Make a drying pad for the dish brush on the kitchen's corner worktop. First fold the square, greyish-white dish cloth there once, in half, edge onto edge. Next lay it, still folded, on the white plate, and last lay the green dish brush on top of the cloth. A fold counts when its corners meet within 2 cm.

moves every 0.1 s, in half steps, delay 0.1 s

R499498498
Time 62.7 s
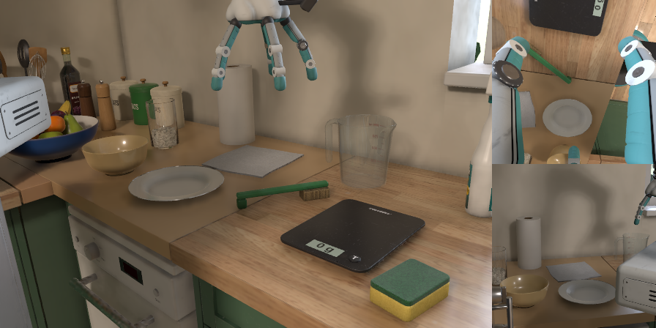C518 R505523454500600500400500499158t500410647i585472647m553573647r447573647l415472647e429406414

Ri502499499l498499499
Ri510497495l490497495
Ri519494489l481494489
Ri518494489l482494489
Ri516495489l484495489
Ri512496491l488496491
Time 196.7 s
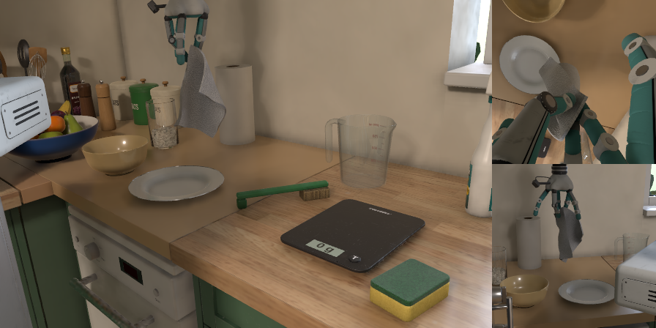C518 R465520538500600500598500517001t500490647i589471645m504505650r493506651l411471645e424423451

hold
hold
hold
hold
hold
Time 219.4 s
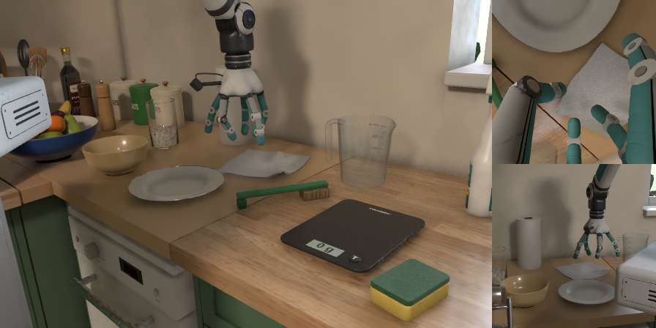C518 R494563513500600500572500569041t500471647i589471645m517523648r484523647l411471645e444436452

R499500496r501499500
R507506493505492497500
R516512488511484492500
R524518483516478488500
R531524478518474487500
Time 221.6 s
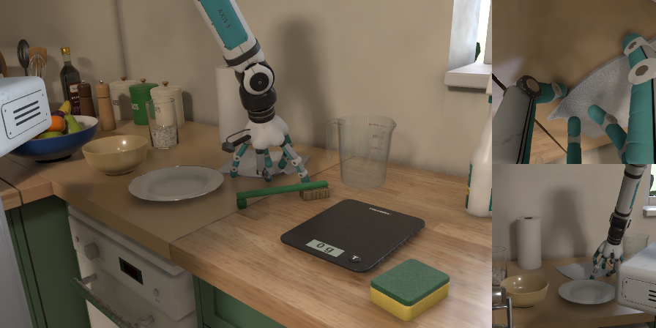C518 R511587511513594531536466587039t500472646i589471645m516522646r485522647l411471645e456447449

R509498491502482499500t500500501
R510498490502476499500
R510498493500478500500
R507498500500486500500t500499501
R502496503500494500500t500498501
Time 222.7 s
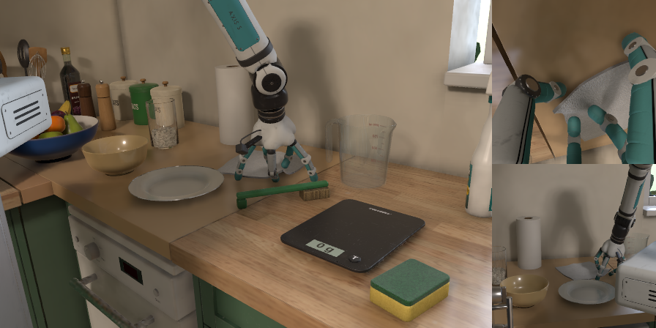C518 R514586510507594533519466592039t500472647i589471645m516522646r485522647l411471645e459449447

Rt500508501
Rt500504500
hold
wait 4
Rt500492498
Rt500489498
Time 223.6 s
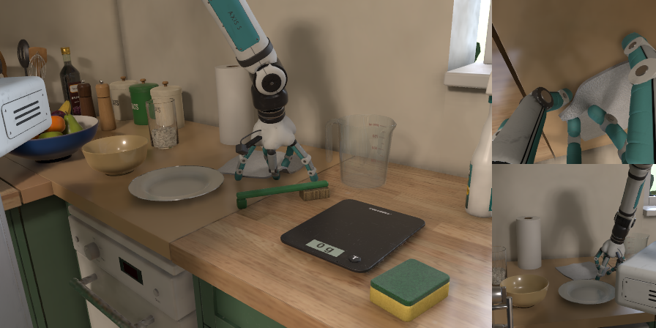C518 R514587510507594533519466592031t500483649i589471645m516522646r485522647l411471645e459449447

Rt500489497
Rt500488499
Rt500492500
Rt500493501
Rt500492501
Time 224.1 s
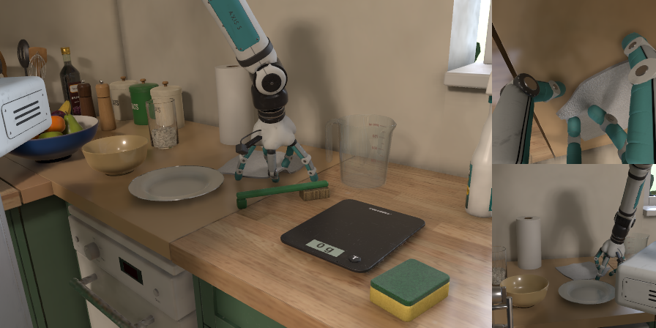C518 R514586510507594533519466592041t500468646i589471645m516522646r485522647l411471645e459449447

Rt500491501
Rt500490501
Rt500491502
Rt500494503
Rt500497504
R498500497t500499504
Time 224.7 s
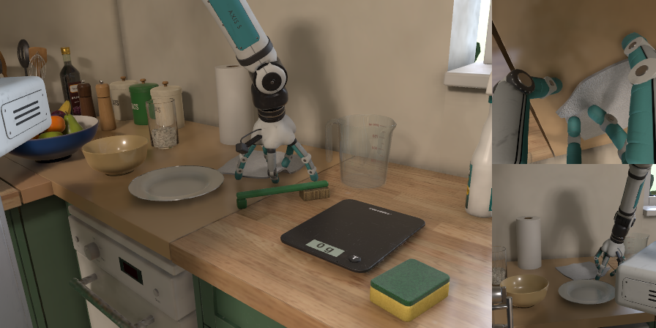C518 R514586510507594533519466592044t500464646i589471645m516522646r485522647l411471645e459449447

R498494497500498500500t500501503
R500486497501492502500t500502501
R502484496503482500500t500502498
R507486493502474499500t500501497
R507492490500470500500t500499498
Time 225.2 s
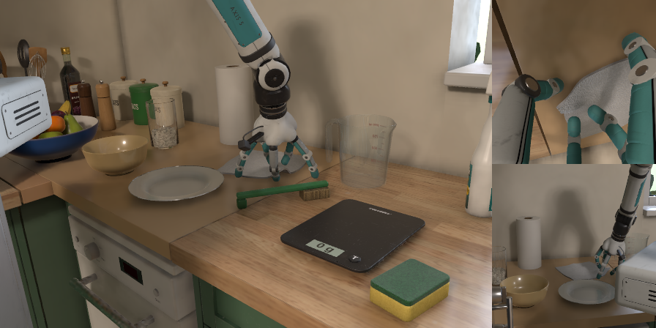C518 R514584509504594534510466593042t500467648i589471645m516522646r485522647l411471645e460448446

R507496490500468500500
R507498493500466500500
R506496491500468500500
R504496492500474500500
R503496493502482499500
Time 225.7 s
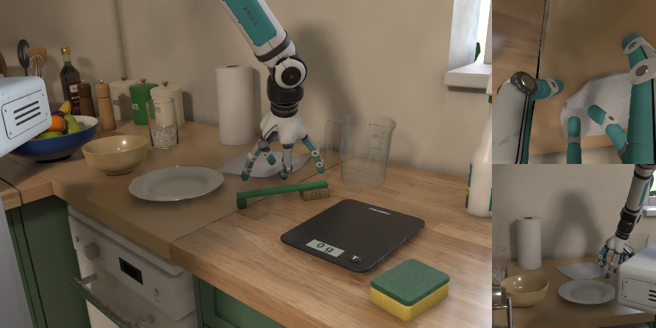C518 R517583507494594533483466593043t500465647i589471645m516522646r485522647l411471645e463451444

R500498497502490499500
R499498498500496500500
hold
hold
R499500498508500501500
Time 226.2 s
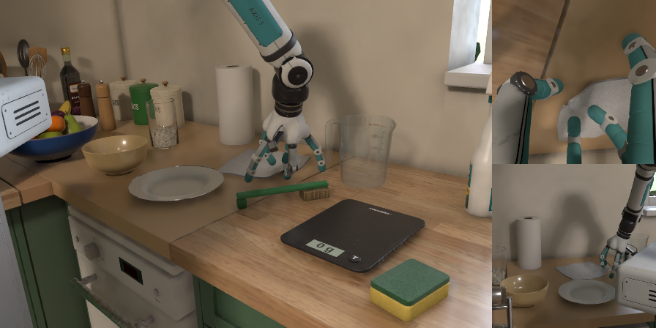C518 R517583507491594533477466591043t500465647i589471645m516522646r485522647l411471645e464452444

R500502500517500503500
R503504500521500505500
R501504504522500507500
R499502508515500504500
R498500511508500501500
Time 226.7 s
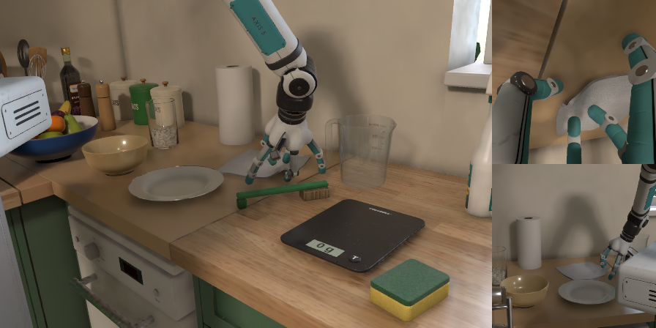C518 R517584509488588547478452585043t500465647i589471645m516522646r485522647l411471645e467455442

R495498513
R494498512
R495498511
R496498508
hold
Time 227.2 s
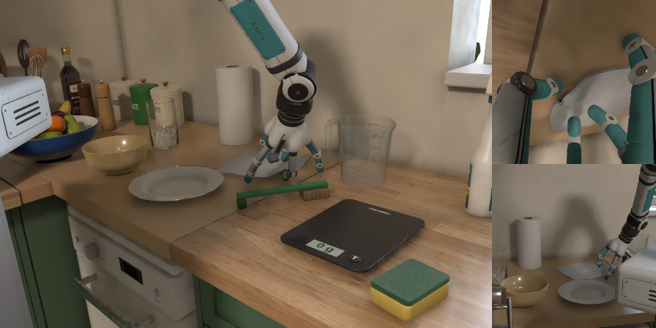C518 R517585512487587548478450584043t500465647i589471645m516522646r485522647l411471645e466456443

hold
hold
R497498502
R496496505
R496496508
R497496507
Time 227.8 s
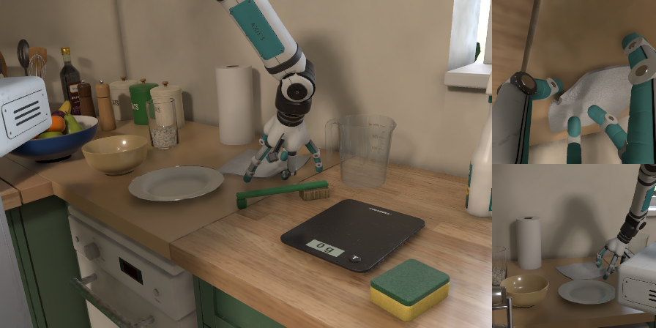C518 R516584514487587548478450584043t500465647i589471645m516522646r485522647l411471645e466456444

hold
hold
hold
Rt500516500
hold
hold
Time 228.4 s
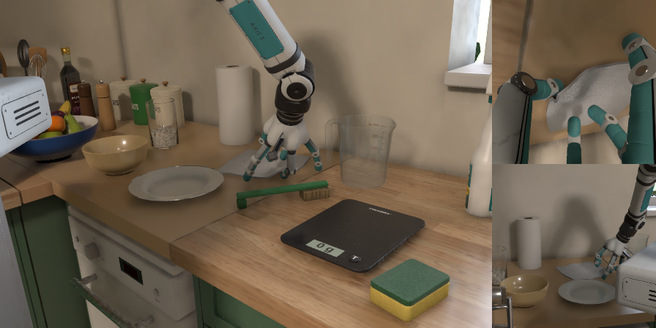C518 R516584515487587548478450584041t500468647i589471645m516522646r485522647l411471645e466456444

hold
Rt500502500
hold
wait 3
Rt500512499m495493501r505493501
hold
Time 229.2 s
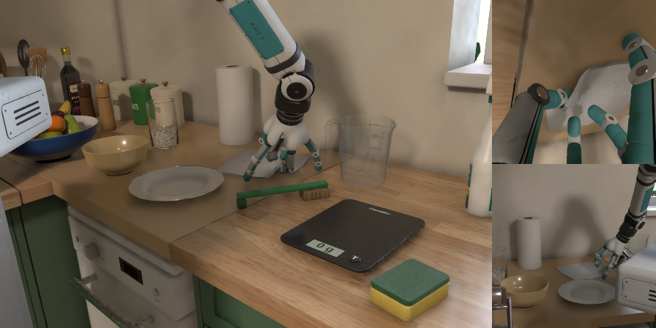C518 R516584515487587548478450584029t500484647i589471645m515521647r485521647l411471645e466456444

Rm495493500r505493500
Rm495493500r505492499
Rm494493499r506492498
Rm494492498r506491497
Rm493491496r506492496
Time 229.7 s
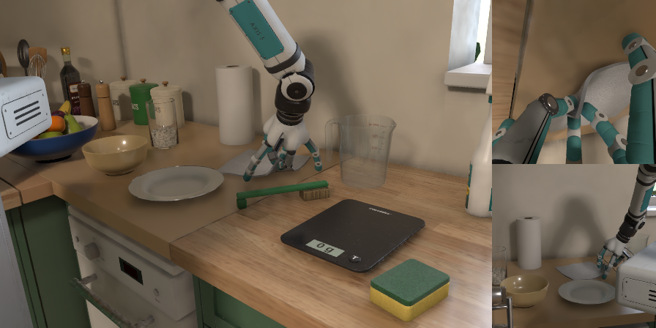C518 R516584515487587548478450584006t500493646i589471645m508511648r493510647l411471645e466456444

hold
Rr504494497
hold
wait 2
Rl508502502
Rl517505505
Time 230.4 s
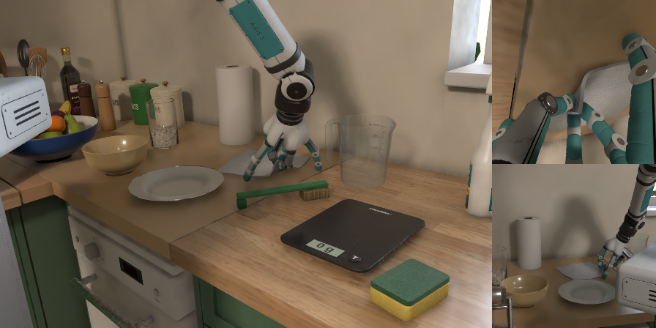C518 R516584515487587548478450584004t500491647i589471645m506509647r494508647l413472645e466456444

Rl517505505
Rl515505503
Rl511504501
Rl508503500
Rl508503499
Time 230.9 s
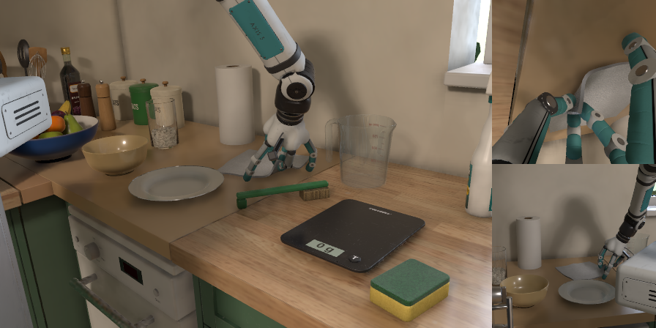C518 R516584515487587548478450584004t500491647i589471645m506509647r494508647l434479650e466456444

Rl507502499
Rl507502499
Rl507502498
Rl506502498
Rl505502498
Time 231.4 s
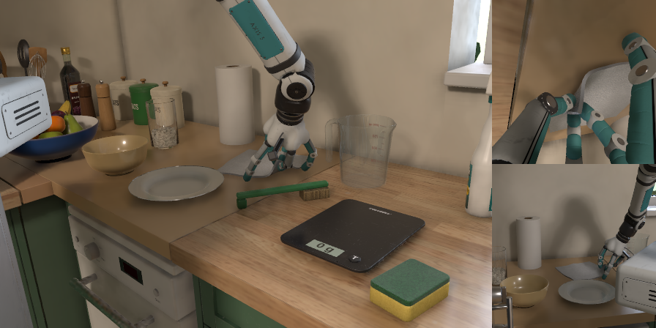C518 R516584515487587548478450584004t500491647i589471645m506509647r494508647l445482647e466456444

R497496500500502500500
R500490500499512496500
R501482502496522491500
R501476504492530489500
R503476508492534489500
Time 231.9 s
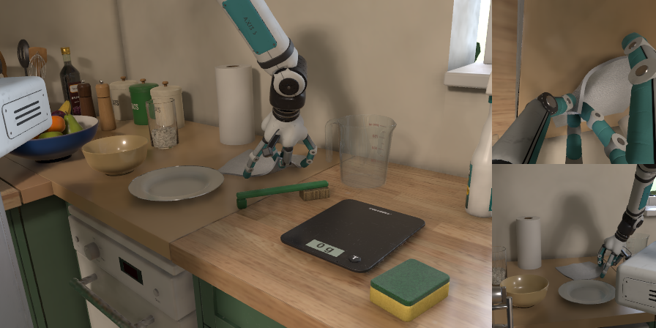C518 R517582515499588547488454588004t500491647i589471645m506508647r494508647l448483646e462451445

R504478509493534493500
R505480511490536497500
R507482517488536501500
R508486519489534505500
R508490521489534513500
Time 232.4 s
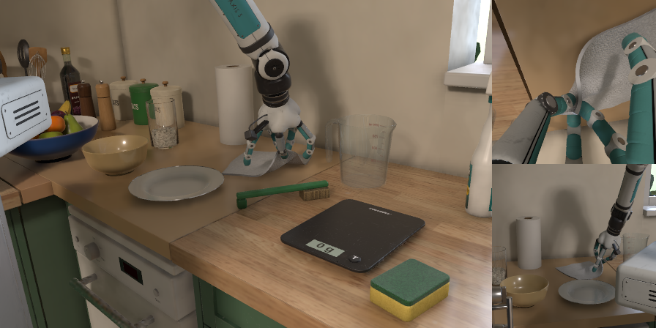C518 R520577519514592536516462591004t500490648i589471645m507508647r494508647l448483646e457447449

R508494521490534517500
R509496523491532519500
R509498523492530520500
R510498525491530521500
R510498525491532519500
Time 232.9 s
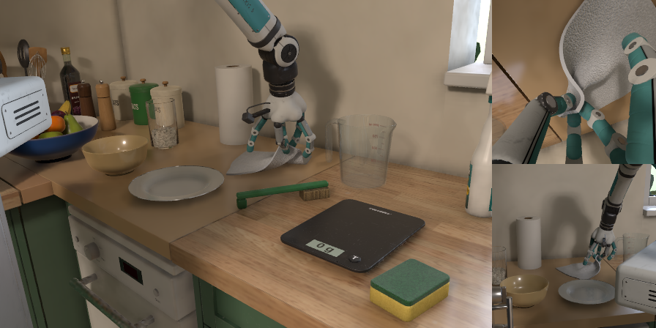C518 R522577526506597524548476584004t500490648i589471645m508507647r495508647l448483646e458457454

R509496526492534516500
R509496526491534511500
R509496526490534507500
R510496525491536501500
R513496528493536497500
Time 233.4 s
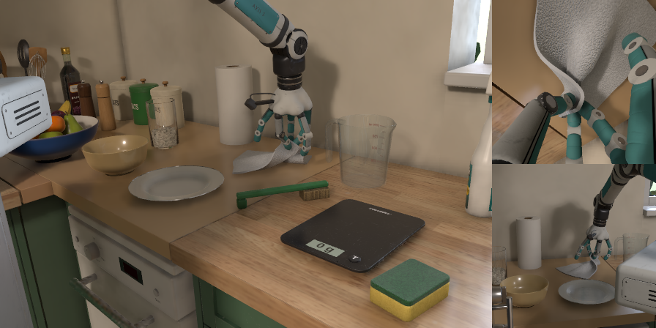C518 R525577533503599515574488566004t500490648i589471645m508507647r495508646l448483646e459470458

R514500530496536498500
R519510530509532499500
R522520531520528500500
R521520527524520500500
R517520520523514498500
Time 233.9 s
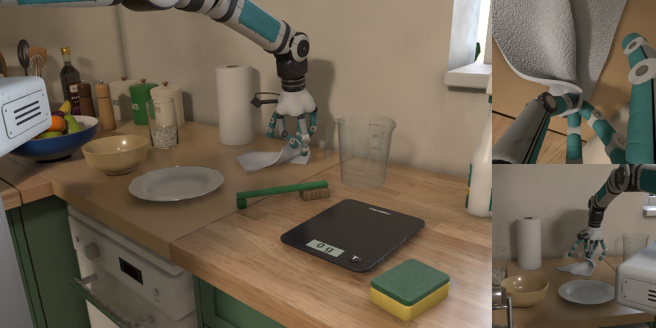C518 R531581542507597522589484542004t500490648i589471645m508507647r495508646l448483646e460482460

R508510511516508498500
hold
hold
hold
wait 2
R504502502498496494500
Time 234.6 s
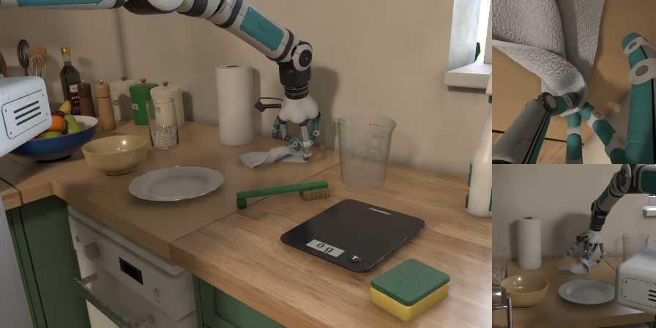C518 R532582544509596528591481538004t500490648i589471645m508507647r495508646l448483646e460482459

R510504507496492488500
R516508513494490482500
R520508515495488479500
R518508512496488481500
R516506508497490485500
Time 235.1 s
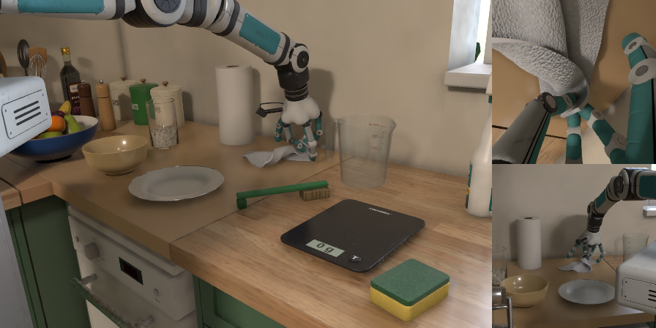C518 R537584547519595526584471546004t500490648i589471645m507507647r494507647l448483646e459490461

R508502504497496490500
hold
hold
hold
hold
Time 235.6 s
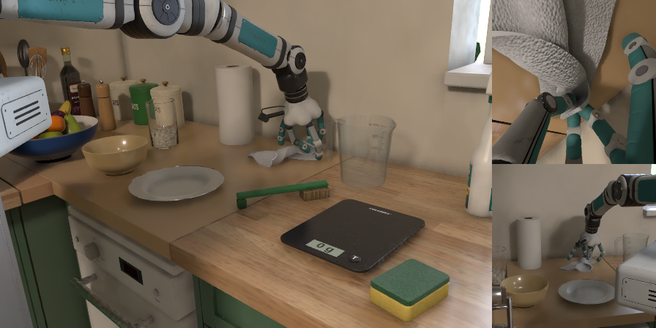C518 R539585548524594525581467549004t500490648i589471645m507507647r494508647l448483646e458492461

hold
Rm504508501r495507501
hold
Rm504508500r495507500
Rm505507500r495507500
Rm505507500r495507500
Rm505507499r495507499
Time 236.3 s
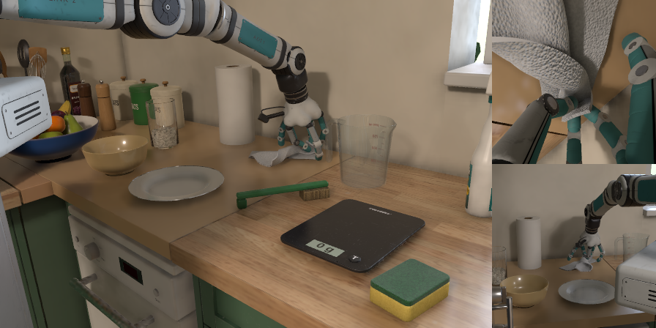C518 R539585548524594525581467549017t500494646i589471645m513518647r488518647l448483646e458492461

Rm505507499r495507499
Rm505507499r495507499
Rm507509500r493509500
Rm507510501r493510501
Rm507509501r493509501
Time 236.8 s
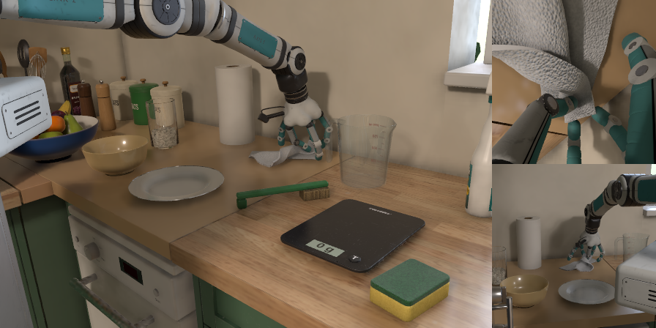C518 R539585548524594525581467549036t500494646i589471645m521529646r479529646l448483646e458492461

hold
hold
R498482497498498501500m501501500
R495462496498494501500
R491442491496490501500
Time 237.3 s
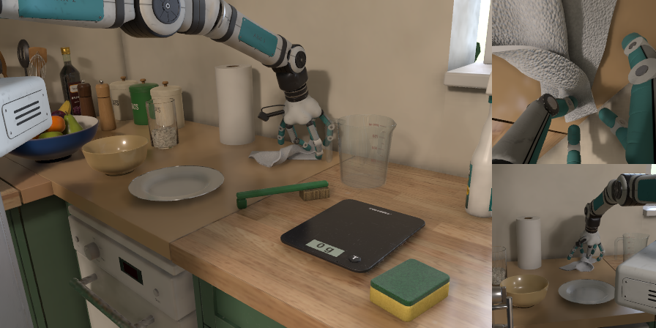C518 R538582548523594525580468551045t500494646i589471645m525535647r475534647l448483646e458489461

R487432485494484502500
R480440480491476501500
R477456475491468501500
R473472473491464501500
R473478473494464502500
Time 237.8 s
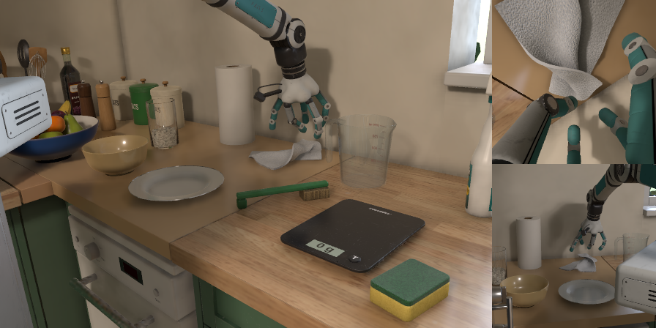C518 R534569543516596523565472570045t500494646i589471645m525535647r475534647l448483646e458471460

R473482473494464502500
R475482471493464500500
R475484471493462500500
R472486471493462500500
R472490471494464502500
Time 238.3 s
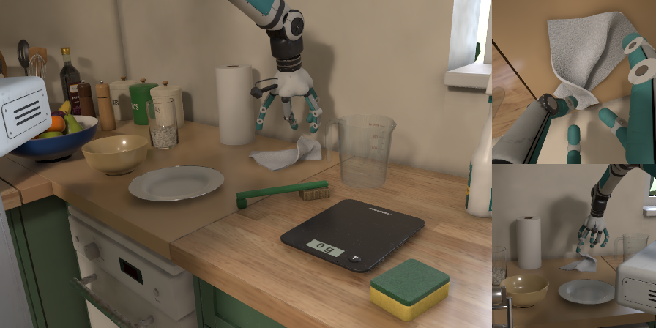C518 R527565535509597521537477590045t500494646i589471645m525535647r475534647l448483646e457460457

R472492471496464501500
R472496471496464501500
R472500471496462501500
R472502471497462500500
R472502471498464501500
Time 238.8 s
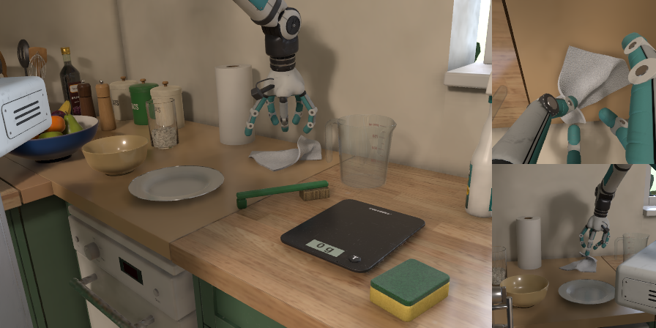C518 R520565528502598519504481598045t500494646i589471645m525535647r475534647l448483646e456453454

R472502471498464501500
R474502470497464500500
R477500475497470500500
R482500481498478501500
R490500490498488501500
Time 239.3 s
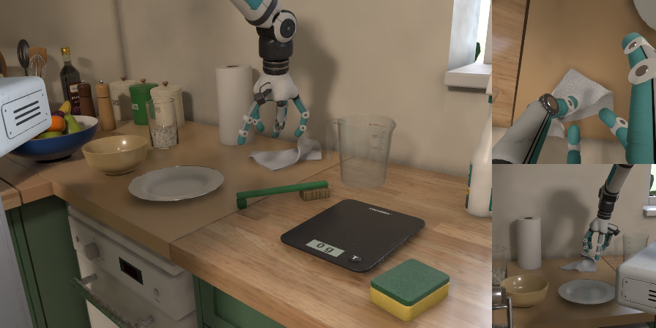C518 R513566522496598517476482595045t500494646i589471645m525535647r475534647l448483646e455448452

hold
hold
hold
Rt500490501i494502502m497497500r502497500
Rt500488500i489504504
Rt500488499i485505505m498497500
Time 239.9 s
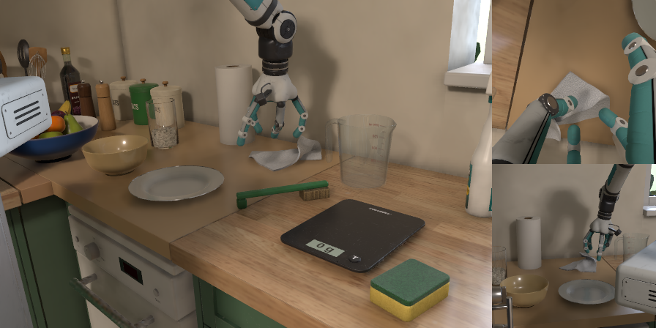C518 R513567521495599516474483595046t500489646i587472646m524534647r476533647l448483646e455448452

Rt500488499i486505504
Rt500484501i489503502
Rt500481502i492503501
Rt500486501i493502500
Ri494502500
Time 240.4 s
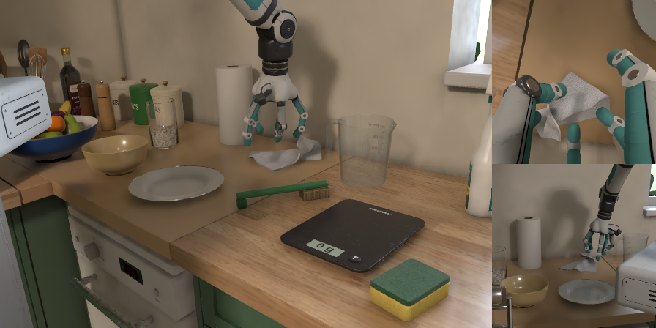C518 R513567521495599517474483595059t500466647i569478650m523531647r477532647l448483646e455448452

Ri494502499
Ri494502499
Ri494502499
Ri494502498
R499496498500498500500i494502498
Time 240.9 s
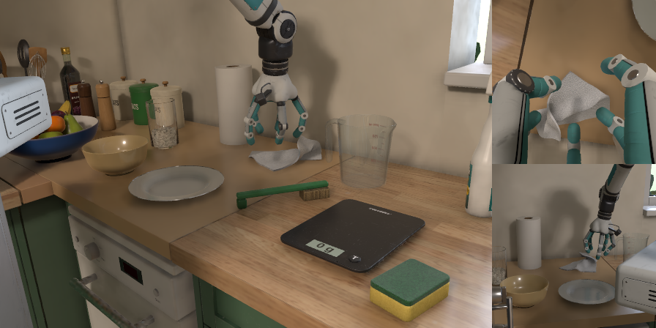C518 R513567521495599517474483595062t500461647i560481649m523531647r477532647l448483646e455448452

R500496503500490497500i494502498
R501496509498482494500
R502494513497474492500
R503492518496468491500
R504492519496464491500
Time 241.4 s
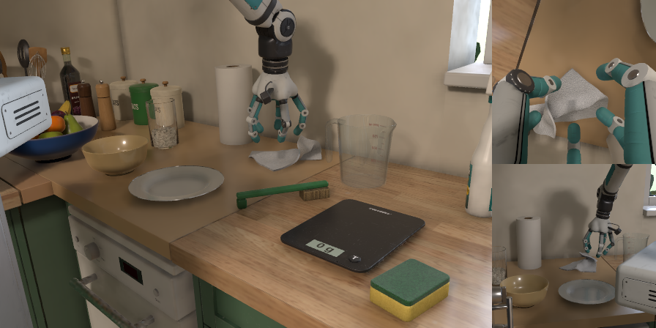C518 R514566524497599514459486590062t500461647i553483647m523531647r477532647l448483646e454450454

R504494519496464491500
R506492518496464491500
R506492518496464491500
R506492518496464491500
R504494517496464491500
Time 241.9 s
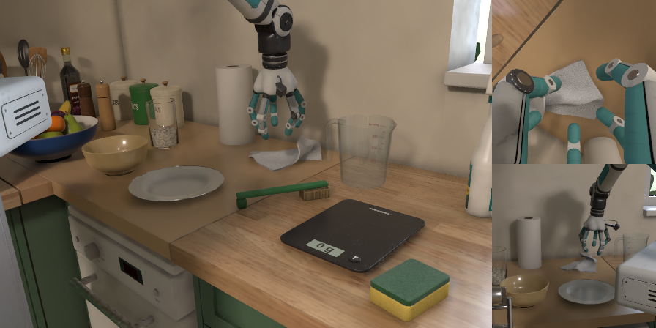C518 R516565529501599510431494572062t500461647i553483647m523531647r477532647l448483646e454455457

R506496515496464491500
R508496514497464492500
R509496513497464492500
R510498510498464494500
R510500507498464494500
